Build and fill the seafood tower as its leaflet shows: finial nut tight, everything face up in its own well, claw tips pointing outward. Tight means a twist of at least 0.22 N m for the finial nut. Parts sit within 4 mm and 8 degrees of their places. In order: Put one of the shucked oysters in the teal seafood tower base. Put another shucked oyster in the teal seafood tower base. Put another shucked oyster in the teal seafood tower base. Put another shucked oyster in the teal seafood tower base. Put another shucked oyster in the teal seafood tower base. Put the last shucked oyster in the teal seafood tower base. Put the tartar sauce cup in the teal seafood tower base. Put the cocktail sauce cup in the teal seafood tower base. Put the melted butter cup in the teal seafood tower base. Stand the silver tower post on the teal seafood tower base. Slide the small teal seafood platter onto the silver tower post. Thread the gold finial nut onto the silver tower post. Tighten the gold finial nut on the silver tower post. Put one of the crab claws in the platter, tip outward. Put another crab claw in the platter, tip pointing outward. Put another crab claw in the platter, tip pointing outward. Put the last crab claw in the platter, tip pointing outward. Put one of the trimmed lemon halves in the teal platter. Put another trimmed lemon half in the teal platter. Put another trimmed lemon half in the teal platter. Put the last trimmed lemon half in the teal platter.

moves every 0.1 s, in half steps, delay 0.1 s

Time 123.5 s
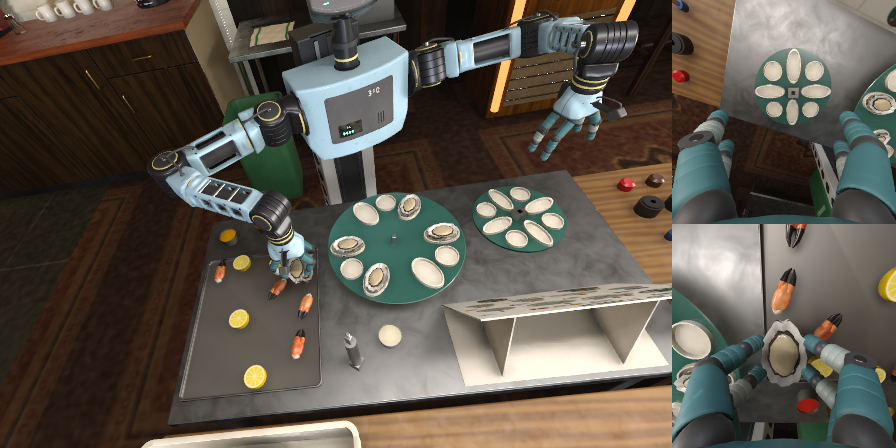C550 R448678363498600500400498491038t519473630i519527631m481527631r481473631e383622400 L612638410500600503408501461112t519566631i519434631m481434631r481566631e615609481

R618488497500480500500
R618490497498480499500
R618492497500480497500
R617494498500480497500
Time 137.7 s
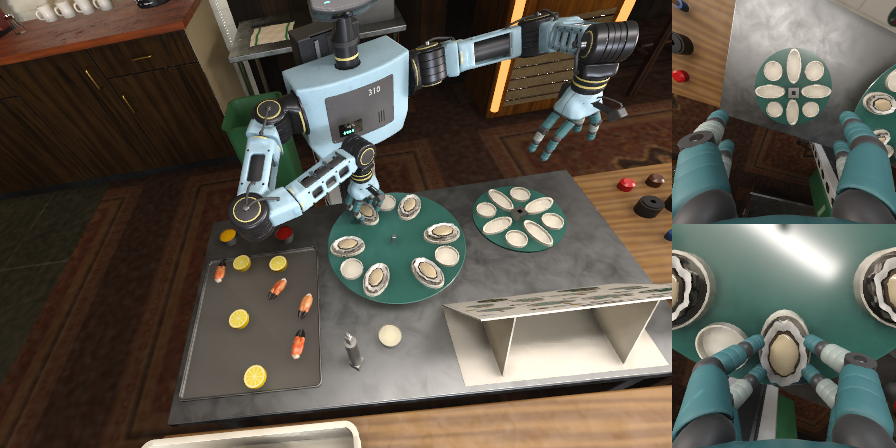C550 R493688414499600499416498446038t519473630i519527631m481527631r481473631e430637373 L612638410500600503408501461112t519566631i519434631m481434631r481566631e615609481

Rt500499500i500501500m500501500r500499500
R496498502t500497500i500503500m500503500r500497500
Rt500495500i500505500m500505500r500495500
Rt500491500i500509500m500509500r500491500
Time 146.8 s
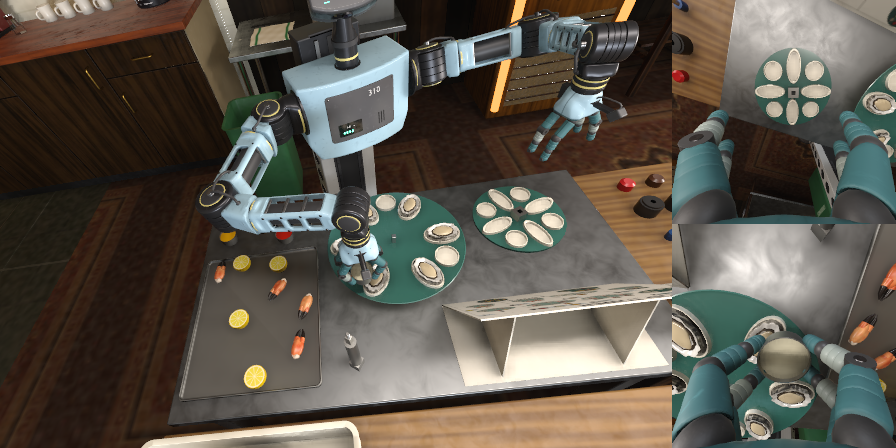C550 R488673353498600499402498480037t519474630i519527631m481527631r481474630e416627374 L612638410500600503408501461112t519566631i519434631m481434631r481566631e615609482

R471502550502460501500
R472512549502462501500e468496514
R474524546500464500500
R480542535500472500500
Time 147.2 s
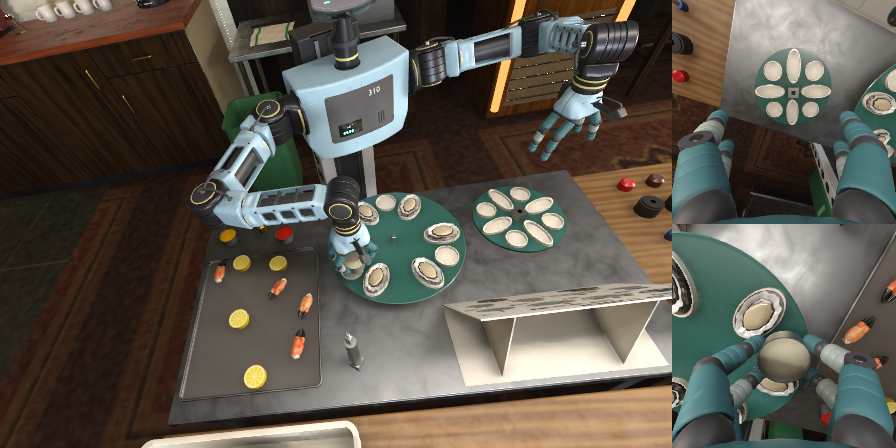C550 R483673361498600499409498458037t519474630i519527631m481527631r481474630e410627377 L612638410500600503408501461112t519566631i519434631m481434631r481566631e615609482

R486554522502482501500
R492556511
R495548506
R496534505
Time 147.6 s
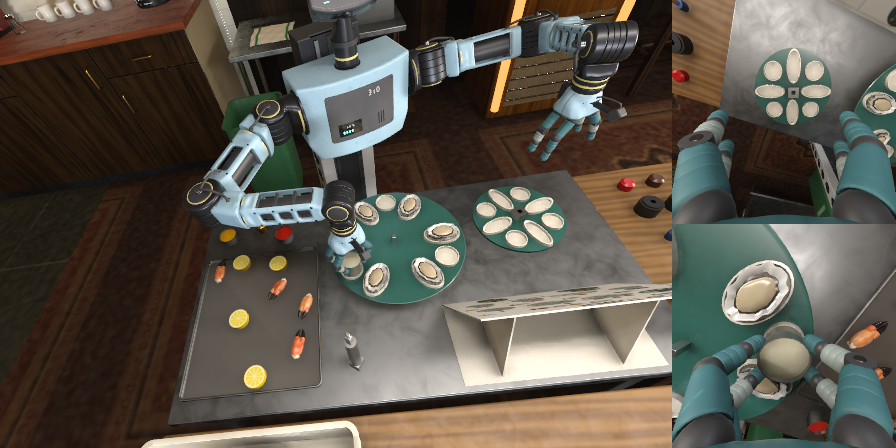C550 R481681365498600499415498447037t519474630i519527631m481527631r481474630e407629379 L612638410500600503408501461112t519566631i519434631m481434631r481566631e615609481

R498520503
R498510503
hold
hold
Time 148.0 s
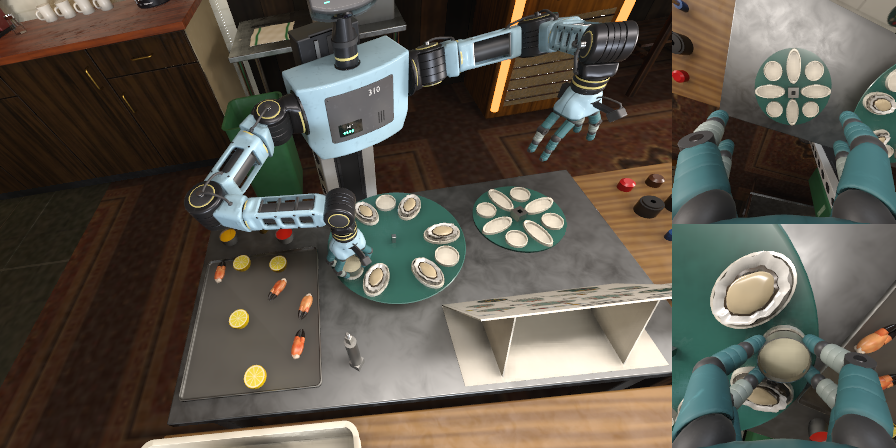C550 R481686366498600499416498446037t519474630i519527631m481527631r481474630e407631379 L612638410500600503408501461112t519566631i519434631m481434631r481566631e615609481

hold
Rt500509498i500485496m500486497r500514497
Rt500503499i500495499m500495499r500505499
Rt500499500i500501500m500501500r500499500
Rt500497500i500503500m500503500r500497500
Rt500495500i500505500m500505500r500495500
Rt500491500i500508500m500508500r500491500
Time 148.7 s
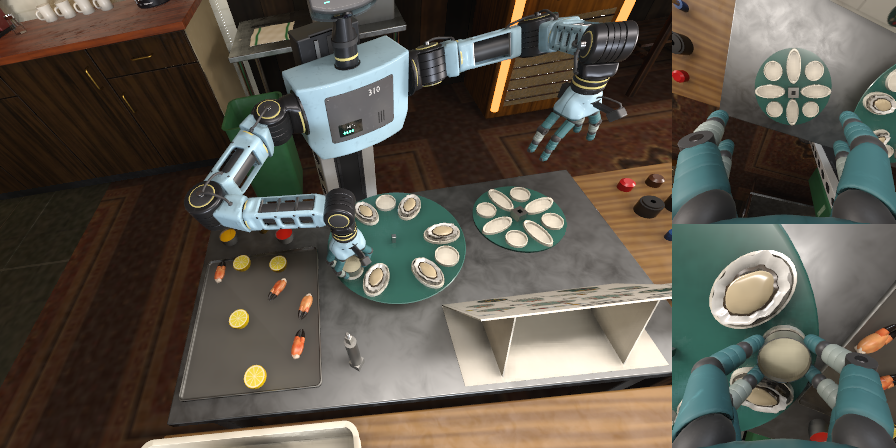C550 R480686366498600499416498446041t519472630i519529631m481529631r481472631e407631379 L612638410500600503408501461112t519566631i519434631m481434631r481566631e615609481

Ri500508500m500508500r500491500
Rt500496500i500505500m500505500r500495500
Ri500502500m500502500
hold
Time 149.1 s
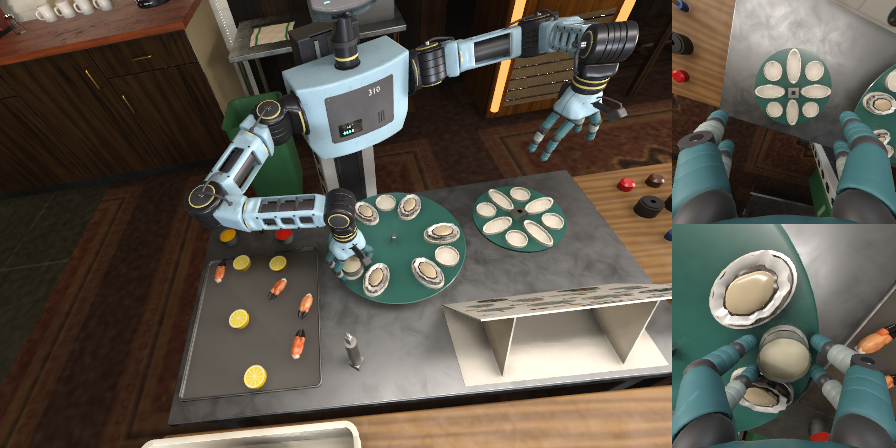C550 R480686366498600499416498446056t519464630i519536631m481536631r481464631e407631379 L612638410500600503408501461112t519566631i519434631m481434631r481566631e615609481

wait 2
R499496502 L499496502
R499488502e500488500 L499486502e500490497
R499474502e500474500 L497472500e500476497
R497458500e500456500 L496458502e500460497
R497444500e500446500 L496444502e500446497
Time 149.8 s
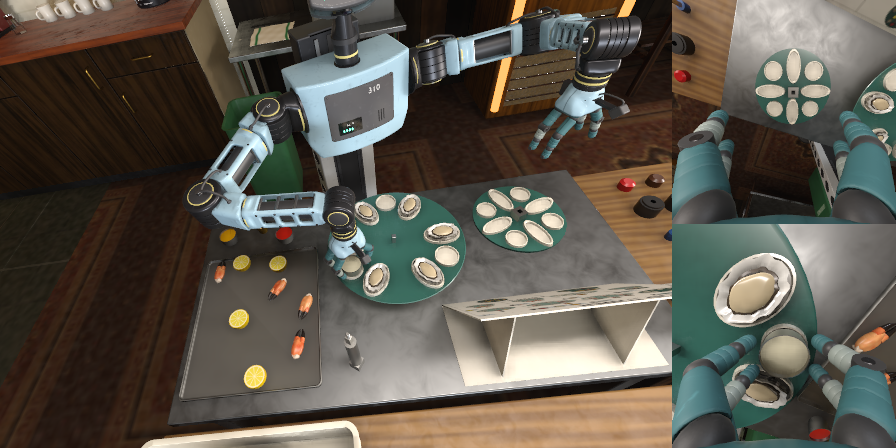C550 R481684366498600499416498446056t519464630i519536631m481536631r481464631e407629379 L612636410500600503408501461112t519566631i519434631m481434631r481566631e615607481

R499432502e500438500 L498432503e498440496
R499428502e501438498 L499428502e499436494
R499430502e501438498 L499430502e499438494
R499438502e500442500 L499436502e500440497
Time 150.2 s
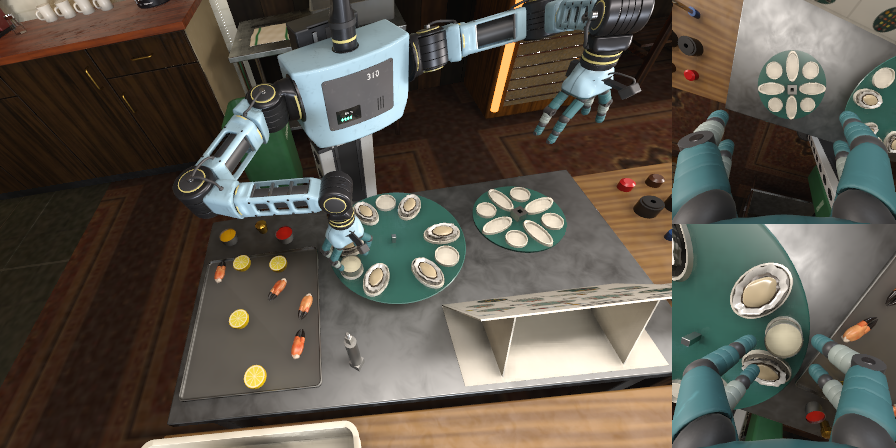C550 R480671366498600499416498446056t519464630i519536631m481536631r481464631e406617379 L612623410500600503408501461112t519566631i519434631m481434631r481566631e615595481

R499442502e500442500 L499442502e500442497
R499442502e500442500 L499442502e500442497
R499442502e500442500 L498440503e500442497
R499442502e500442500 L498440503e500442497
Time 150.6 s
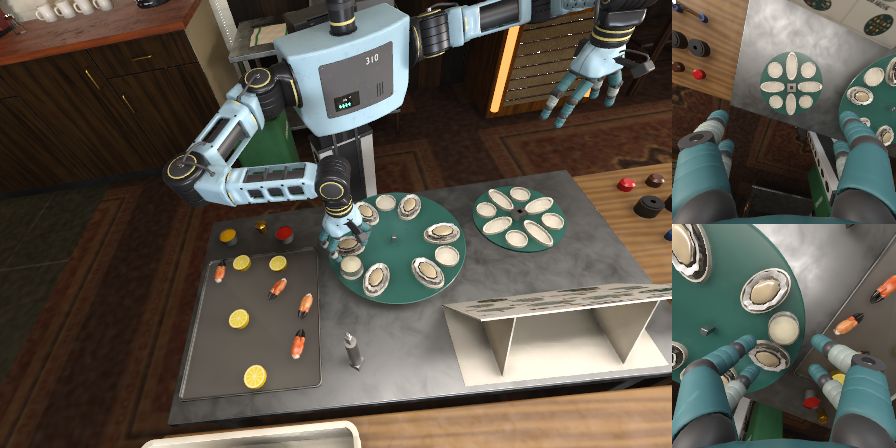C550 R480661366498600499416498446056t519464630i519536631m481536631r481464631e406607379 L612613410500600503408501461112t519566631i519434631m481434631r481566631e615585481

R499442502e500442500 L498442503e500440497
R499440502e500442500 L499440502e500440497
R499444502e500442500 L499444502e500440497
R499454502e500444500 L499452502e500444500
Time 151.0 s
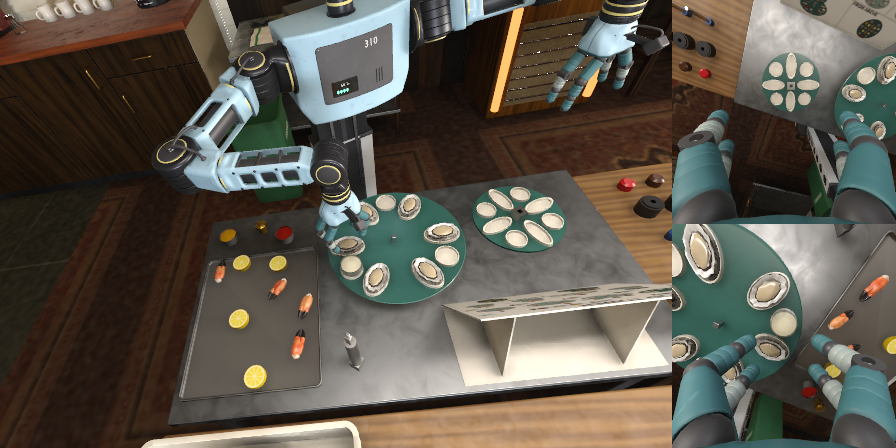C550 R480653366498600499416498446056t519464630i519536631m481536631r481464631e406599379 L612605410500600503408501461112t519566631i519434631m481434631r481566631e615578481

R499468502 L498468503
hold
hold
L497496500
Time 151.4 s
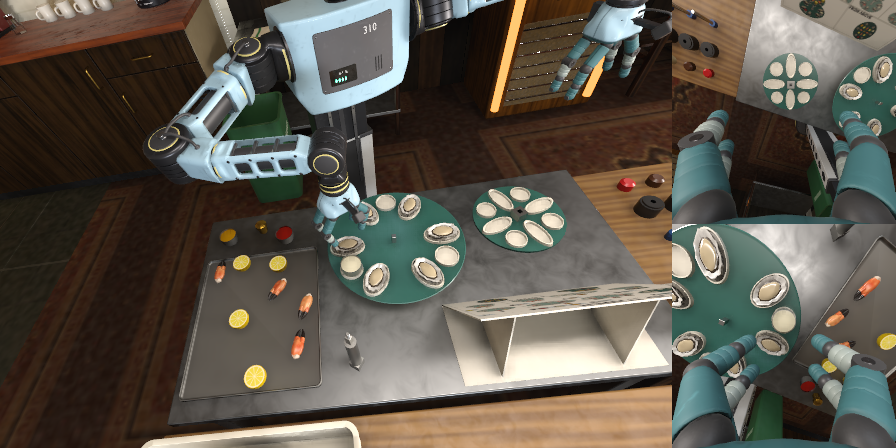C550 R481648366498600499416498446056t519464630i519536631m481536631r481464631e407592379 L612600410500600503408501461112t519566631i519434631m481434631r481566631e615571481

hold
hold
hold
R490502507498506499500
R483508513498512499500
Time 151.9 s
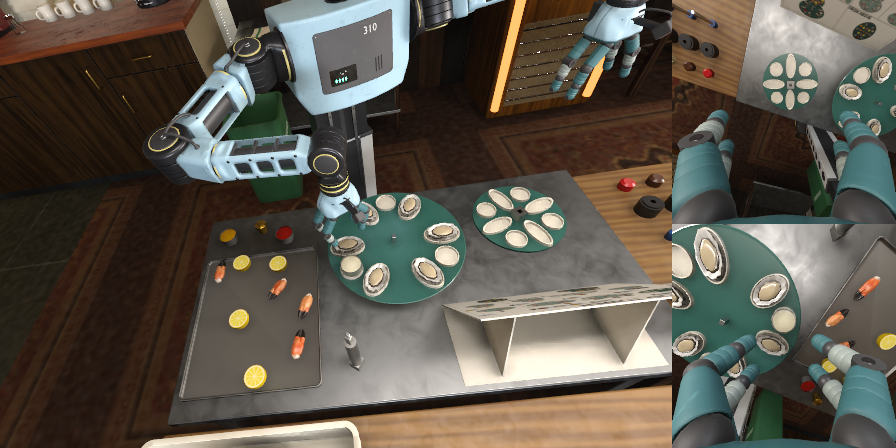C550 R481648366498600499416498446056t519464630i519536631m481536631r481464631e407592379 L612600410500600503408501461112t519566631i519434631m481434631r481566631e615571481

R472516519500522500500
R464522523500528500500
R454528529500536500500
R447532533500542500500
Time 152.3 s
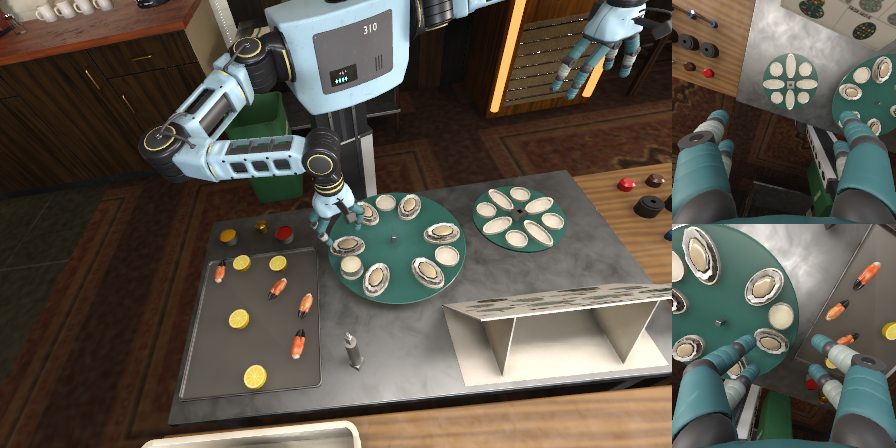C550 R477650368498600499410498455056t519464630i519536631m481536631r481464631e403593381 L612600410500600503408501461112t519566631i519434631m481434631r481566631e615571481

R444536536501544498500
R441538537500546500500t500499500r500499500
R443538538500546500500 L499498502
R443538538502546501500
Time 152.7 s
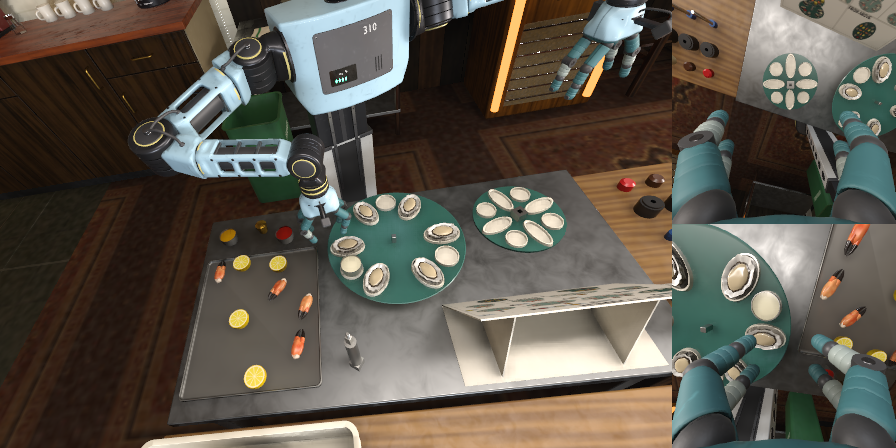C550 R468656374499600499402499479056t519464630i519536631m481536631r481464631e394593388 L612600410500600503408501461112t519566631i519434631m481434631r481566631e615571481

R445536539502546501500
R446536537500546500500i500501500m500501500
R447536538500546500500
R446536540500546500500
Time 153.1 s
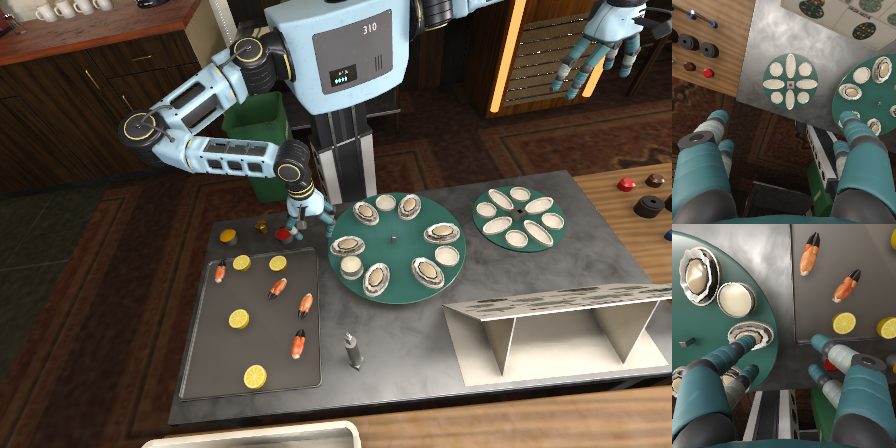C550 R459662380498600500400498506057t519463630i519536631m481536631r481463631e387591395 L612600410500600503408501461112t519566631i519434631m481434631r481566631e615571481

R446536540500546500500
R443536541500544500500
R442536539502544501500
R441536537502546501500
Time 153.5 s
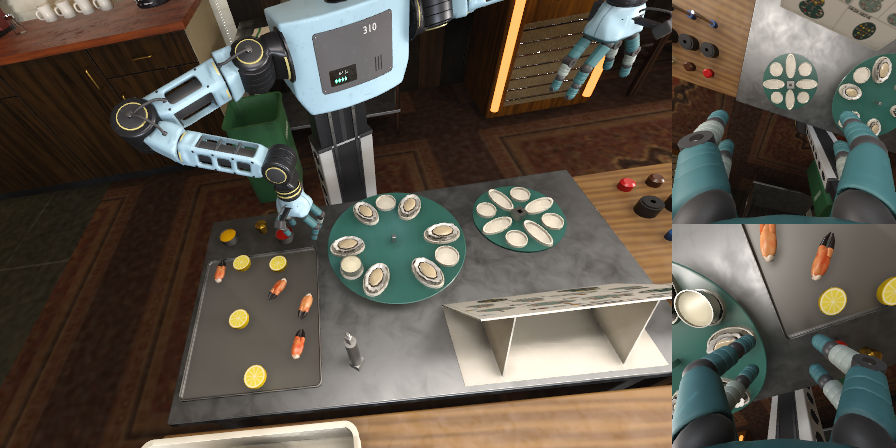C550 R450669387499600500405499532058t519463630i519537631m481537631r481463631e381588403 L612600410500600503408501461112t519566631i519434631m481434631r481566631e615571481

R442538539500546500500
R442540542500546500500t500499500i500501500m500501500r500499500
R443542545500546500500
R444546546500546500500
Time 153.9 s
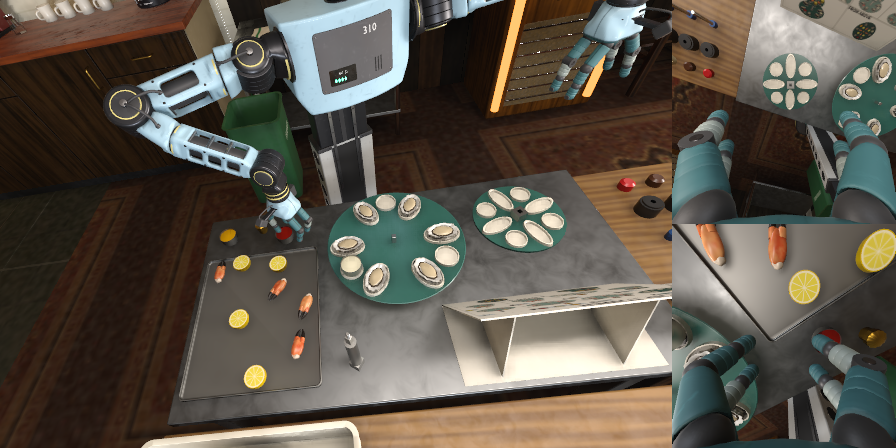C550 R441675394499600501417499556058t519463630i519537631m481537631r481463631e376584410 L612600410500600503408501461112t519566631i519434631m481434631r481566631e615571481

R449546550500544500500
R455546552500540500500
R461544553502534501500
R468540551502528501500
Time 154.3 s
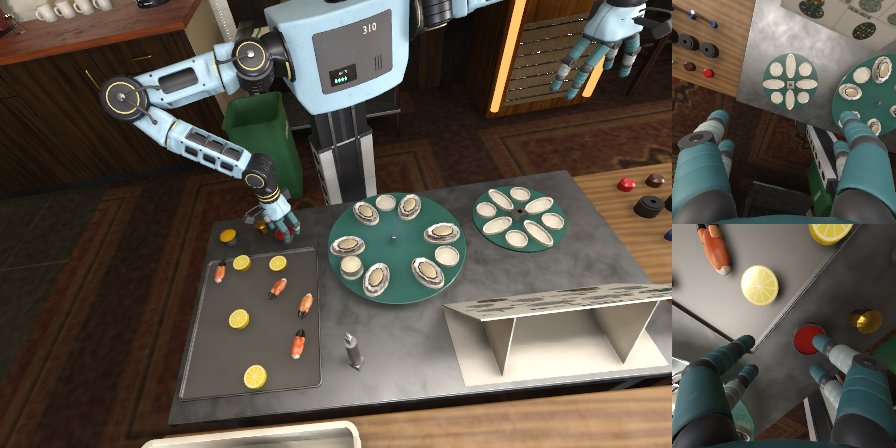C550 R432683402499600501434499576059t519462630i519538631m481538631r481462631e375580415 L612599410500600503408501461112t519566631i519434631m481434631r481566631e615571481

R477532542500520500500
R485524534500514500500
R492514521500508500500
hold
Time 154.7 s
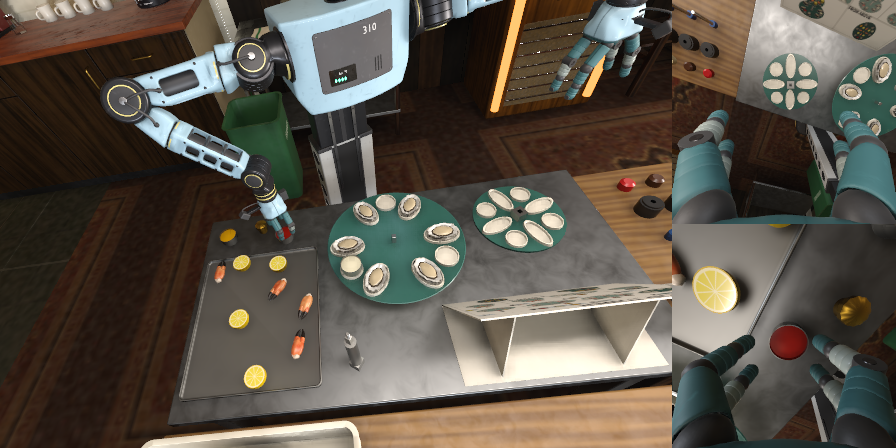C550 R428689409499600501446498584059t519462630i519538631m481538631r481462631e374580415 L612599410500600503408501461112t519566631i519434631m481434631r481566631e615571481

R499502504500502500500
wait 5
R500500500
hold
hold
R500508500
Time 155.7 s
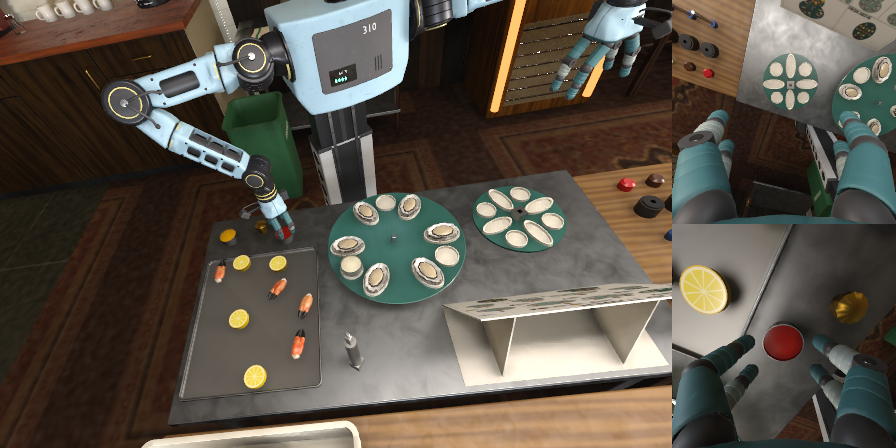C550 R428690410499600501447498585059t519462630i519538631m481538631r481462631e375581415 L612599410500600503408501461112t519566631i519434631m481434631r481566631e615571481

R500516500
R500528500
R500534500
R497536500
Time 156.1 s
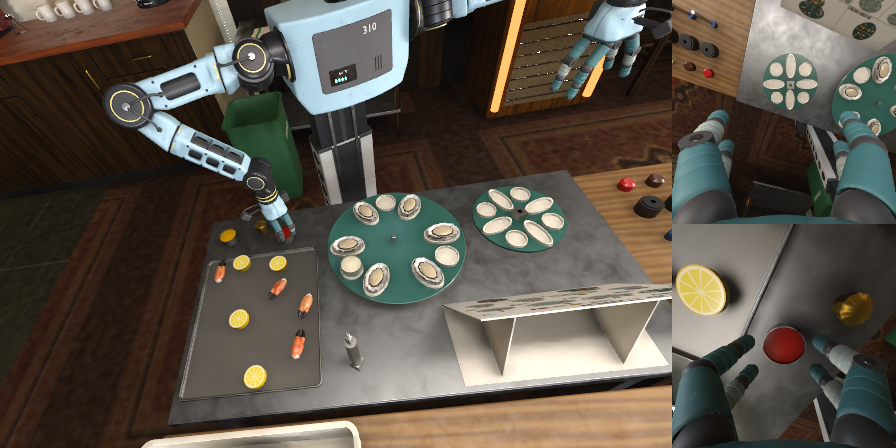C550 R428693410499600501447498585059t519462630i519538631m481538631r481462631e375583414 L612599410500600503408501461112t519566631i519434631m481434631r481566631e615571481

R499532502
R499526502
R502518501
R502510501
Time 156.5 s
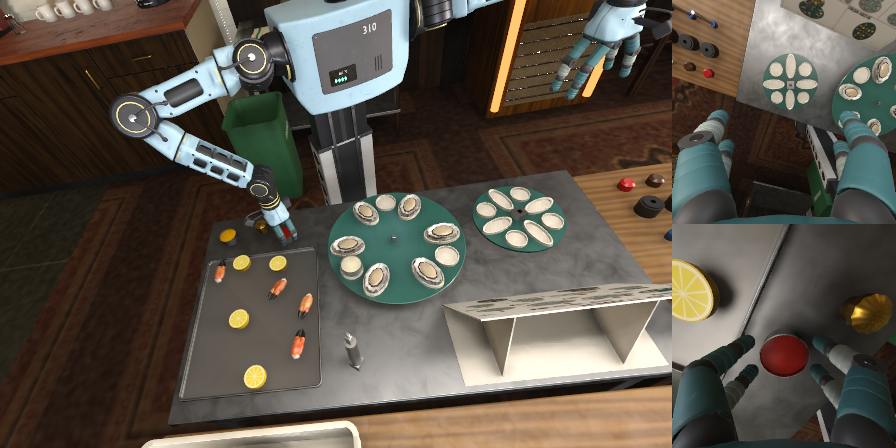C550 R428699410499600502447498585059t519462630i519538631m481538631r481462631e376587411 L612599410500600503408501461112t519566631i519434631m481434631r481566631e615571481

hold
R499502502
Rt500505500i500495500m500495500r500505500
hold
